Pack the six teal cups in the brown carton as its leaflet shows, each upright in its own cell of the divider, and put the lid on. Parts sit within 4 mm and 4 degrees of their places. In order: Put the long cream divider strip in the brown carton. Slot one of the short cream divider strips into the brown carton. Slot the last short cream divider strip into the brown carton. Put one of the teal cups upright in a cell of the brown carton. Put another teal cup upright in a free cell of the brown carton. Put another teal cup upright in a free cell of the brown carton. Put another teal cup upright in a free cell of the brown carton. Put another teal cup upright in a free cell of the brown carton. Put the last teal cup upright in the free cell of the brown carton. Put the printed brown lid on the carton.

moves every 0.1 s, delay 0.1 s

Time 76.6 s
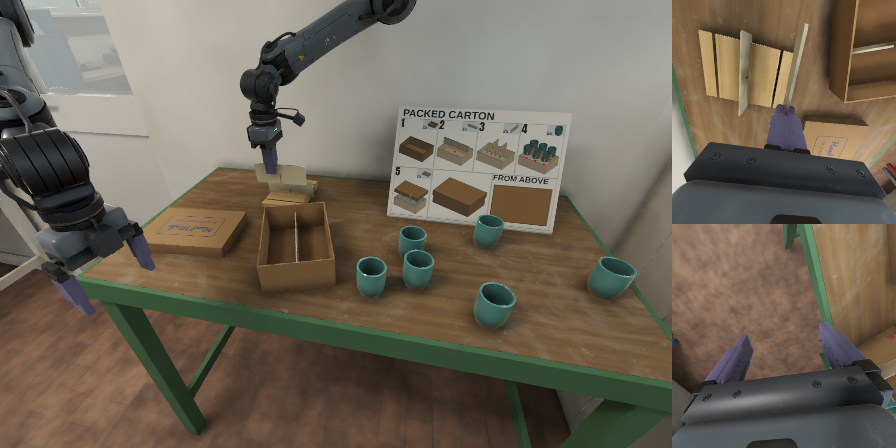C535 R409593338500600500542500591094e358499401 L455590439500600500480500402002e531493449

L510499449500492500500
L510500449500492500500
L510500451500493500500
L510500451500493500500
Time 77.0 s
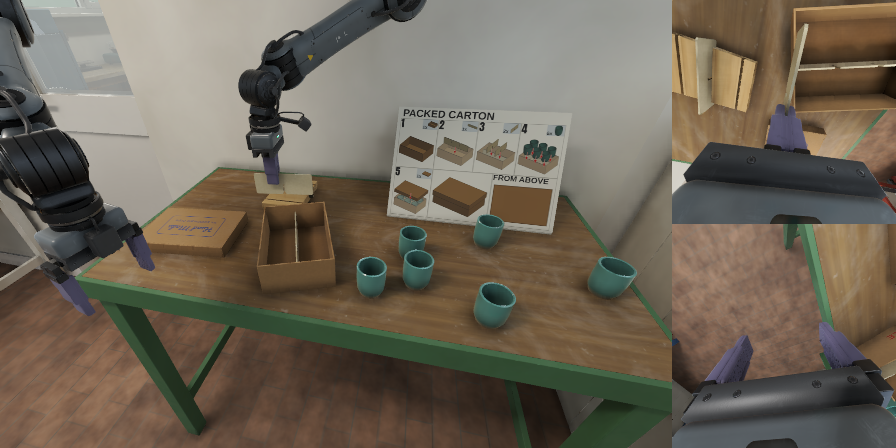C535 R409593338500600500542500591094e358499401 L461589417500600500492500400002e533493447

L510500450500492500500
L510500450500492500500
L510500451499493500500
L509502454499493500500
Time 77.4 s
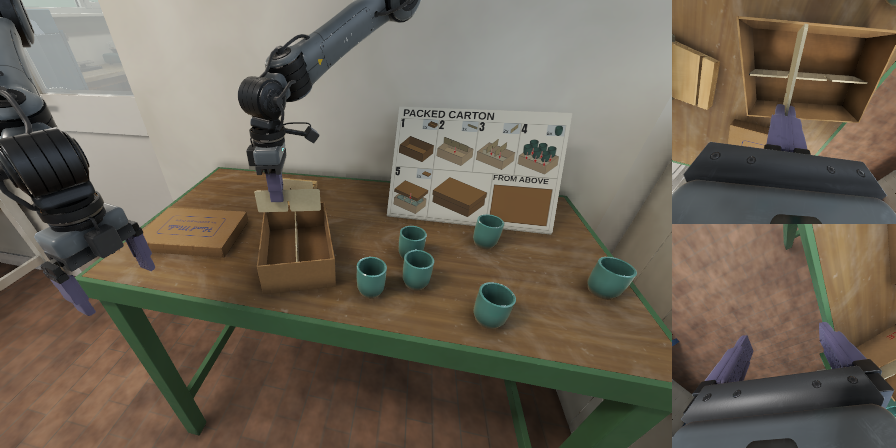C535 R409593338500600500542500591094e358499401 L466589395500600500503500400002e527495448

L507505464500493500500
L505507475500495500500
L503505488
hold
